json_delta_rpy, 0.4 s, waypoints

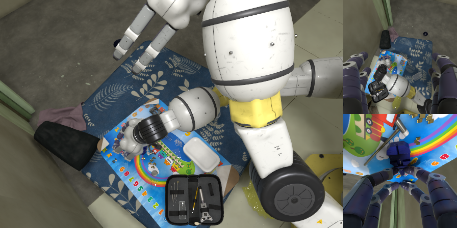R 1120 121 401, 57 0 -82, 0 100 0, 17, tips 29 -15 235, 29 27 234, -29 14 235, -29 -14 235. L 946 -46 974, 57 -8 -82, -15 -99 -1, 202, tips 29 117 235, 29 -117 235, -29 -117 235, -29 117 235. Camera 683 406 1454, 23 -41 -88, -94 -33 -9

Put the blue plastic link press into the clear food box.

{"right": {"position": {"x": 0.2, "y": 0.7, "z": -1.7}, "rotation": {"roll": 0.2, "pitch": 0.0, "yaw": 0.0}, "grip": 0.00, "thumb": {"thumb_x": 0.9, "thumb_y": 17.0, "thumb_z": -7.8}, "index": {"index_x": 0.0, "index_y": -22.1, "index_z": -8.9}, "middle": {"middle_x": 0.0, "middle_y": -23.3, "middle_z": -10.7}, "ring": {"ring_x": 0.0, "ring_y": 23.3, "ring_z": -10.7}}, "left": {"position": {"x": 0.2, "y": 0.2, "z": -0.1}}}
